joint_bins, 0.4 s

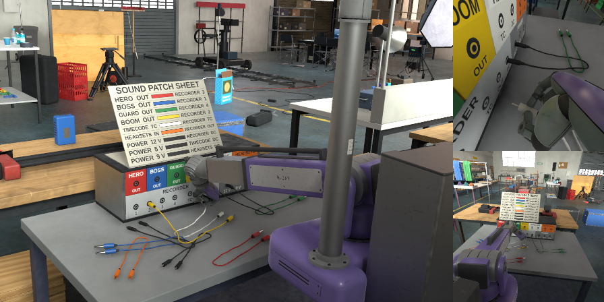R joints -11 78 155 -37 -65 128, 766 38 37, 49 13 -86, -4 -98 -18, 0, tips 18 37 104, 20 57 103, 7 33 70, -7 29 64, -17 31 57. Torso joints 654. Base. Camera -752 900 751, 81 -52 -28, -53 -85 4

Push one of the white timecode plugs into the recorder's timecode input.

135 128 120 146 154 92 2 129 130 127 128 127 127 128 128 128 128 128 128 128 128 128 128 128 128 128
